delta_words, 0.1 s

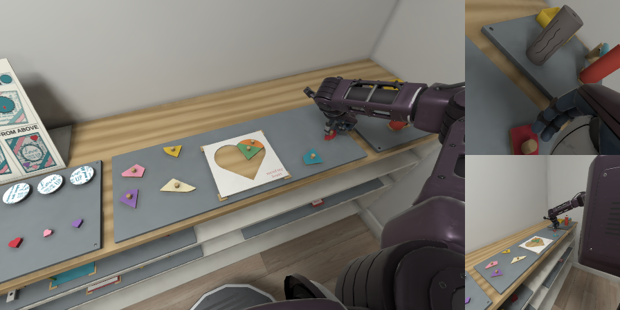R 319 491 481, 0 100 0, 91 0 42, 24, tips 12 21 104, 20 58 105, 5 58 105, -8 34 56, -18 32 50. Base. Head -22 52. Camera 529, 0 79 61, 100 0 0

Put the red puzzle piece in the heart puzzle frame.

R right 1 down 2 away 2 open 1t500500500i500500500m500500500r500500500l500500500 B500500500
